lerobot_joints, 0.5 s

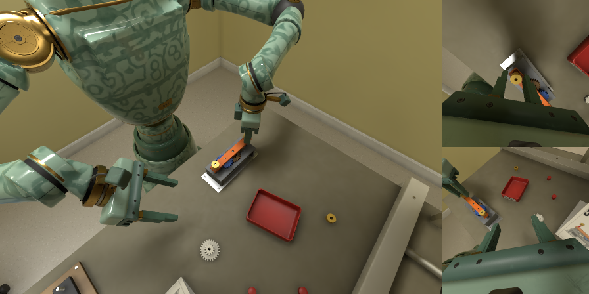R joints 42 67 -32 124 -119 65 -23, 495 -224 178, 48 56 -67, 77 -64 1, 66. L joints 92 26 -92 102 -131 104 79, 469 80 96, 1 0 -100, 58 -81 1, 32. Torso joints 285. Base. Camera 677 -265 588, -39 42 -82, 73 68 0
{"right_j1.pos": 42.4, "right_j2.pos": 66.6, "right_j3.pos": -32.5, "right_j4.pos": 124.2, "right_j5.pos": -118.7, "right_j6.pos": 64.6, "right_j7.pos": -23.3, "right_grip.pos": 60, "left_j1.pos": 92.5, "left_j2.pos": 26.0, "left_j3.pos": -92.1, "left_j4.pos": 102.0, "left_j5.pos": -130.6, "left_j6.pos": 104.1, "left_j7.pos": 79.1, "left_grip.pos": 29, "t1.pos": 285.4, "forward.pos": 0.0, "left.pos": 0.0, "turn_left.pos": 0.0}

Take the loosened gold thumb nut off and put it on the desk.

{"right_j1.pos": 42.4, "right_j2.pos": 66.7, "right_j3.pos": -32.5, "right_j4.pos": 124.2, "right_j5.pos": -118.7, "right_j6.pos": 64.6, "right_j7.pos": -23.3, "right_grip.pos": 60, "left_j1.pos": 99.6, "left_j2.pos": 25.3, "left_j3.pos": -101.0, "left_j4.pos": 101.9, "left_j5.pos": -121.2, "left_j6.pos": 94.9, "left_j7.pos": 18.0, "left_grip.pos": 29, "t1.pos": 285.4, "forward.pos": 0.0, "left.pos": -0.1, "turn_left.pos": 0.0}
